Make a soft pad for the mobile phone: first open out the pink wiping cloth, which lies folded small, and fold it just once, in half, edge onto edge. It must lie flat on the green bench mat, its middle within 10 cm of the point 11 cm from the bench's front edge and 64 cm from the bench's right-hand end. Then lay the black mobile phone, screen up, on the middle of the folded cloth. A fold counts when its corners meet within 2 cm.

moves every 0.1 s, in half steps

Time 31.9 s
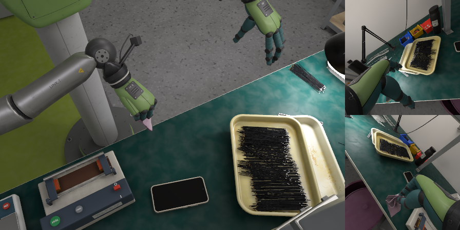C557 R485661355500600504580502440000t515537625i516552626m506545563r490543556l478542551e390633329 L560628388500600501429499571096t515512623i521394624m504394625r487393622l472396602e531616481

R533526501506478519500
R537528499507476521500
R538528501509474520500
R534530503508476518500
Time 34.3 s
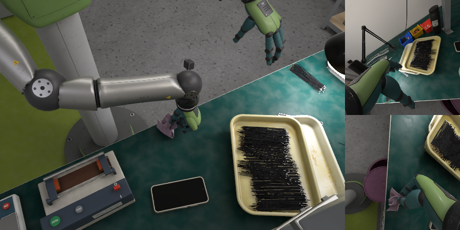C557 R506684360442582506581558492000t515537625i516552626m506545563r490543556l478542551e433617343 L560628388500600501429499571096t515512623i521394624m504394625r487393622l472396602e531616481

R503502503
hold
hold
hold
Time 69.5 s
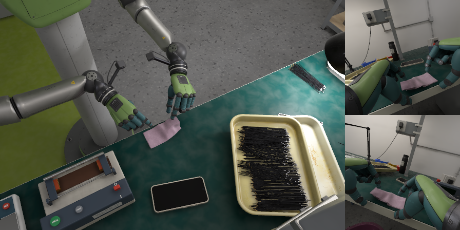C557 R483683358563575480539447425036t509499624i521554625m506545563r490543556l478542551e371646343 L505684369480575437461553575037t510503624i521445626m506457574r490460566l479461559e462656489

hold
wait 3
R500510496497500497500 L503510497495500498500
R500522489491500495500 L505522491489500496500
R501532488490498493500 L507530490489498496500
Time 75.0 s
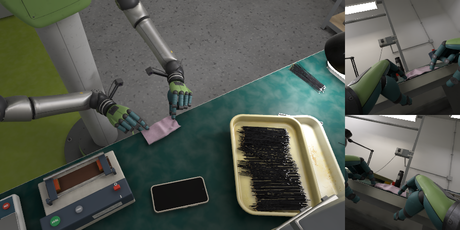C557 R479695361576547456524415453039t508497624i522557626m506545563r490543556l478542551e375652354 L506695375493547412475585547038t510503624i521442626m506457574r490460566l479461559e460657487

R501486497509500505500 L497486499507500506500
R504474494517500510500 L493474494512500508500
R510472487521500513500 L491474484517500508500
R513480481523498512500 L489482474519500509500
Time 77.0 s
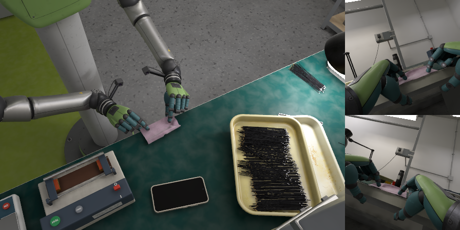C557 R480695361576547456525415453038t508497624i522557626m506545563r490543556l478542551e375652354 L503694372491553416472580553038t510503624i521444626m506457574r490460566l479461559e461656489

hold
hold
R502486499511500506500 L499502498
R502470495523502512500
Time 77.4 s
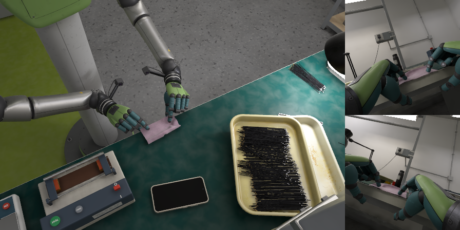C557 R480694361576549457526417451038t508497624i522555625m506545563r490543556l478542551e374652354 L503694372491553416472580553038t510503624i521443626m506457574r490460566l479461559e461656489

R507466486530502513500 L499502498
R512470477531500515500e485482467
R516480471529498516500
R518494470525498513500
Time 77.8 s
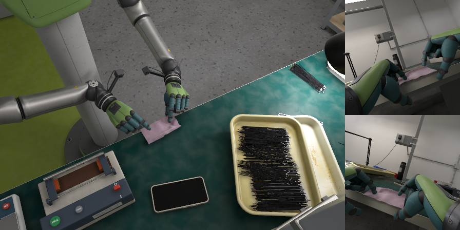C557 R482689357569566470534433434037t508497624i521554625m506545563r490543556l478542551e370649347 L503694372491553416472580553038t510503624i521443626m506457574r490460566l479461559e461656489

R513510479517500508500
R508522488
R502526495503500501500
R499522498
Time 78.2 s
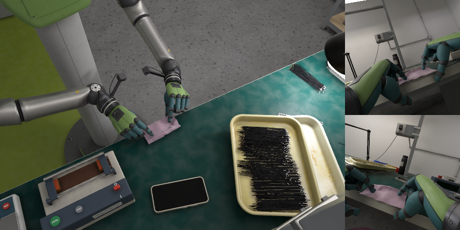C557 R484693354567570475537440429037t509497624i521554625m506545563r490543556l478542551e371648346 L503694372491553416472580553038t510503624i521443626m506457574r490460566l479461559e461656489

R500514500t500500499
R501506502498500501500t501500499
R496504506492500497500
R493506514483500492500t501500500
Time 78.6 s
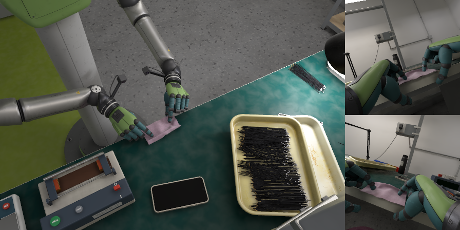C557 R483694355567569473536438430038t509497623i522555625m506545563r490543556l478542551e371649348 L503694372491553416472580553038t510503624i521443626m506457574r490460566l479461559e461656489

R490506517480500489500t499501501 L498504501497500497500
R489506520479500487500e509508516 L498504505492500497500
R489506520477500488500t499500500e511508515 L498504505492500497500e496502495
R491506519477500488500e513508519 L499504507493500494500e502500499
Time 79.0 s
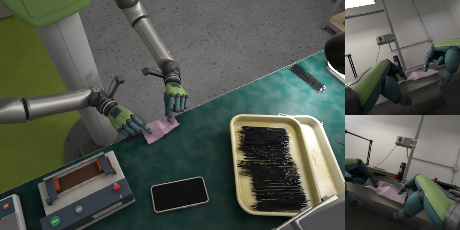C557 R481695358573558463530425441038t509498624i522557626m506545563r490543556l478542551e372651351 L502694372492550414473582550038t510503624i521442626m506457574r490460566l479461559e459656488

R490506517477500488500 L499502507494500496500e505500502
R490506517480500489500 L500502504495500498500e505500502
R493504510486500493500
hold
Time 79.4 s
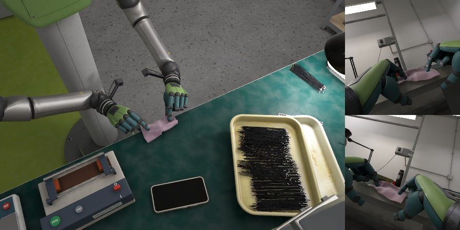C557 R480695361576548456525416452039t509497624i522557626m506545563r490543556l478542551e375653355 L502695373493547412475585547039t510503624i521442626m506457574r490460566l479461559e460656488

hold
hold
R501500502t507505501i495496500m500499511r500497510l501497509
Ri495495500
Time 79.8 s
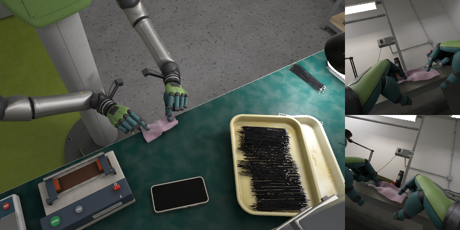C557 R480695361577547456524415453037t510498624i520557626m506544566r490542558l478541553e375653355 L502695373493547412475585547039t510503624i521442626m506457574r490460566l479461559e460656488

Rt505505500i497494499
R501502497t501505500i500491498m500500503 L500500500
R501502497t500505500i500496499
Rt500507500
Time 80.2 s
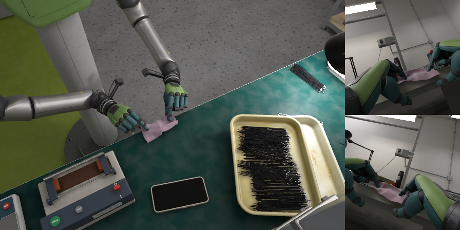C557 R480695361577546456524415453028t515506624i517554626m506543574r490540566l479539560e375653355 L502695373493547412475585547039t510503624i521442626m506457574r490460566l479461559e460656488

Rt500507500
R500504500t500508500i500497499
Rt500508500
Rt500508500
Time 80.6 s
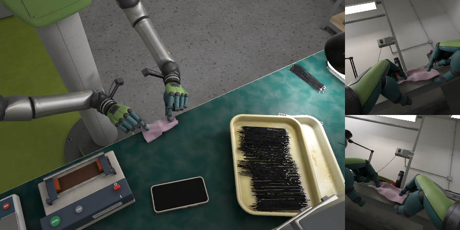C557 R480695361577547456524415453020t515514624i516555627m506543574r490540566l479539560e375653355 L502695373493547412475585547039t510503624i521442626m506457574r490460566l479461559e460656488

R500502500t500508500
Rt500507500
Rt500507500
R501502502t500506500
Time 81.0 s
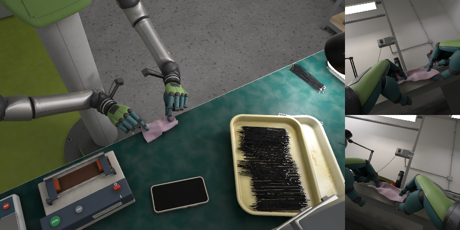C557 R480695361577547456524415453010t515524624i516555627m506543574r490540566l479539560e375653355 L502695373493547412475585547039t510503624i521442626m506457574r490460566l479461559e460656488

Rt500506500
R501500502t500506500
Rt500506500
R499500503t500506500
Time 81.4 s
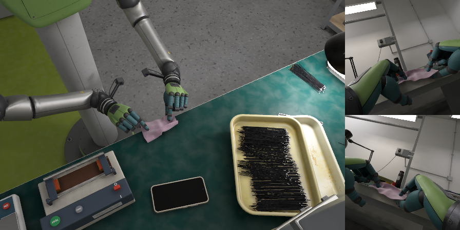C557 R480695362577547456525415453003t515531625i516555626m506543574r490540566l479539560e375653355 L502695373493547412475585547038t510503624i521442626m506457574r490460566l479461559e460656488

R498500505t500506500
R498498505t500504499i501492498m500500499
R498498505t500505498i502489497m500500497r500500497l500500498
R497500503l501500497
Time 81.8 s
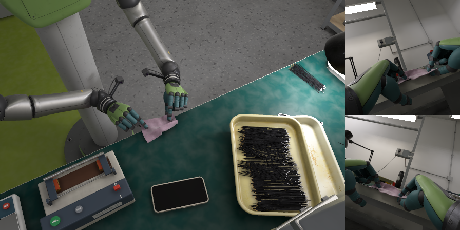C557 R480694363577547456524415453000t515537623i517552626m506544572r490540564l479539558e375653355 L502695373493547412475585547038t510503624i521442626m506457574r490460566l479461559e460656488

R497500503t500504499i502490497m500500497r500500497
Rt500505499i501490497m500500497r500500497l501501497
Rt500506498i501490496m500500497
Rt501507498i502490496m500500497r500500497l500500498
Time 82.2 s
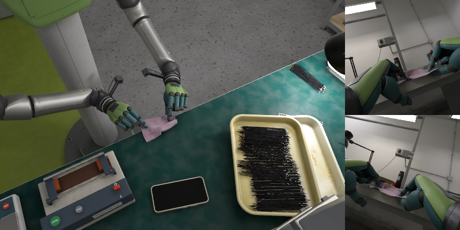C557 R480694363577547456525415453000t515537623i517550625m506544569r490540561l479540555e374653355 L502695373493547412475585547038t510503624i521442626m506457574r490460566l479461559e460656488

Rt501507498m500500497r500501497l500500498
Ri502489496m500500497l500500498
Rm500500497r500501498l500501498
R500498500t500507498m500500497r500501498
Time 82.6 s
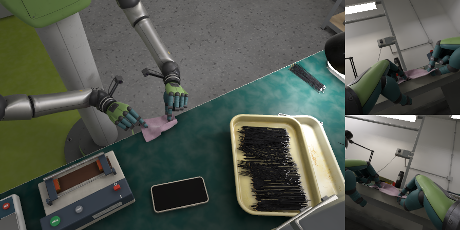C557 R480694363577547456525415453000t516537624i518550625m506544565r490541558l479540553e374653355 L502695373493547412475585547038t510503624i521442626m506457574r490460566l479461559e460656488

R502488499501502502500t500508498m500501498l500501499
R505478498503502501500i501489496r500501499l500501499
R508472499506500504500m500501499r500501499
R507472497508498503500i501488495l500501499
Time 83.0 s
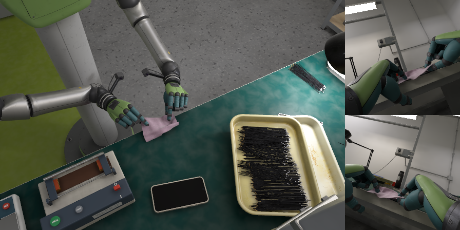C557 R481689363575550457526417450000t516536624i518549625m506545563r490542556l478541551e373652354 L502695373493547412475585547038t510503624i521442626m506457574r490460566l479461559e460656488

R504484498505500502500t501510497
Ri501488495r499501499
Rt501511497
R500500500
Lt505497500i496504499
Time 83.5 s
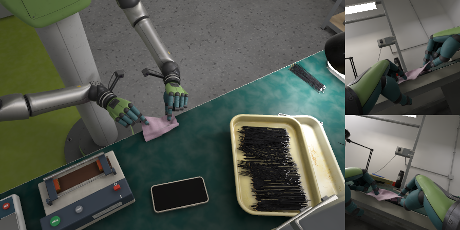C557 R481688363575551458527418449000t515537624i518550625m506545563r489543556l478542551e373652353 L502695373493547412475585547038t510503624i521442626m506457574r490460566l479461559e460656488

Lt504496500i495506499
Lt503495500i496507499
Lt501494500i498503499
Lt501493500i500502499
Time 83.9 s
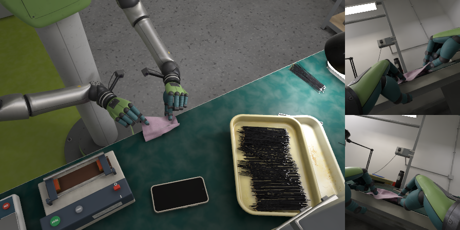C557 R481688363575551458526418449000t515537624i518550625m506545563r489543556l478542551e373652353 L502694373493546412475585546030t515496624i516444627m506457574r490460566l479461559e460656488

L500504500t500493500
L500504500502500499500t500492500i500501499
Lt500492500i500501499
Lt500492500i500501499
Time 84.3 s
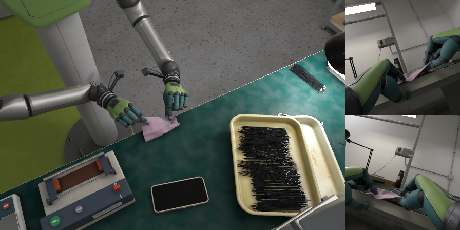C557 R481688363575551457526418449000t515537624i518550625m506545563r489543556l478542551e373652353 L502694373493547412475585547021t515486624i516444627m506457574r490460566l479461559e460656488

L500504500t500492500i500501499
L498504501t500493500
Lt500493500
L497502503t500494500
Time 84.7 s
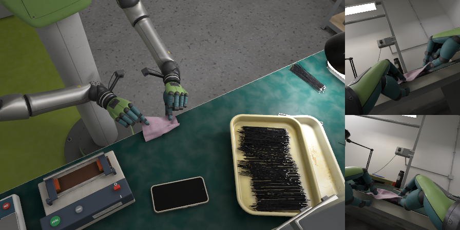C557 R481688363575551458526418449000t515537624i518550625m506545563r489543556l478542551e373652353 L502694373493547412475585547012t515478624i516445626m506457574r490460566l479461559e460656488

Lt500494500
L496502506t500494500
L496500506t500494500i500500499
Lt500494500i500500499
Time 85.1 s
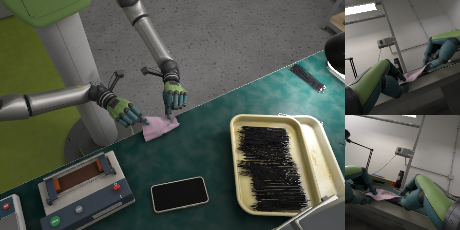C557 R481688363575551458526418449000t515537624i518550625m506545563r489543556l478542551e373652353 L501694374493547412475585547004t515470624i516446626m506457574r490460566l479461559e460656489

Lt500495500
Lt500495500i500499499
Lt500495500i500499499
Lt500495500i500499499
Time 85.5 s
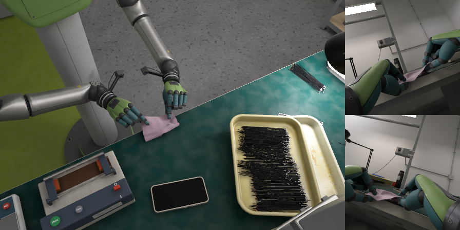C557 R481688363575551458526418449000t515537624i518550625m506545563r489543556l478542551e373652353 L501694374493547412475585547000t515465624i516446626m506457574r490460566l479461559e460656490

Lt500495500i500499499
Lt500495500i500499499
Lt500495500
Li500501500
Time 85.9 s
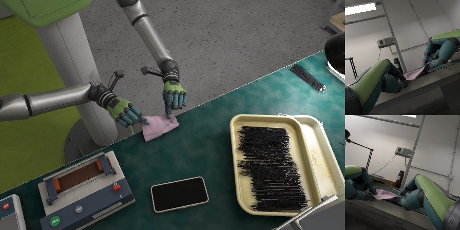C557 R481688363575551458526418449000t515537624i518550625m506545563r489543556l478542551e373652353 L501694374493547412475585547000t515461625i516446626m506457574r490460566l479461559e460656490

L498500501t500494498i501509497m500500499
L499498503t500491497i502513496m500500497r500499498l500499498
L501494502r500500497l501500497
L502494504t500494498i502510497m500500497r500500497l501500497
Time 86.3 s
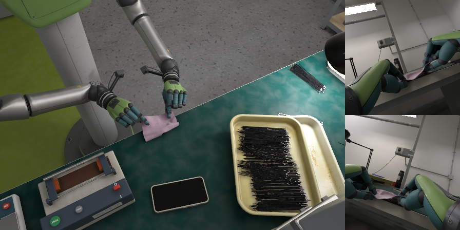C557 R481688363575551458526418449000t515537624i518550625m506545563r489543556l478542551e373652353 L501693375493547412475585547000t515460625i516446626m506457572r490459564l479461558e460655490

Lm500500497r500500497l501500498
Lm500500497l500499498
Lr500499498
Li501509497m500499498l500499499
Lt500492497r500499499
Lr500499499l500500499
Lt500491497m500500499
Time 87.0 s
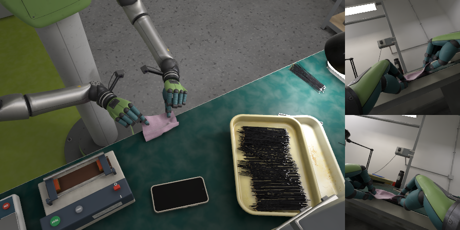C557 R481688363575551458526418449000t515537624i518550625m506545563r489543556l478542551e373652353 L501693375493547412475585547000t515462625i517448626m506456567r490459560l479460554e460655491

Lr500500499l500500499
Lt500490497i501509497r500500499
Lm500500499
hold
Lr500499499l500499499
hold
Lt501489497i502509497m500500499
Li502510497
Lr500500499
Ll501500499
Li501511496m500500499
Lt500489496
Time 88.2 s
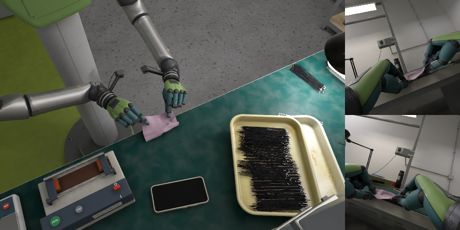C557 R481688363575551458526418449000t515537624i518550625m506545563r489543556l478542551e373652353 L501693375493547412475585547000t515461625i516447626m507456564r490458557l479459552e460655491

Lr500500499
Li502512496m500499499
Lr499499499
Lt501488497
Li502512496
Lt501487496l500500499
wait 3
R501496497503500501500 L500494500
